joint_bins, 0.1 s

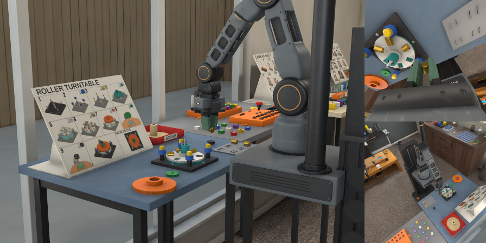R joints 5 12 133 -1 36 19, 381 -30 112, 0 -1 -100, -40 -92 1, 16. Torso joints 490. Base. Camera -470 1409 496, 54 -81 -22, -83 -56 0

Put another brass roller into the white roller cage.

116 130 124 128 129 174 1 128 128 128 128
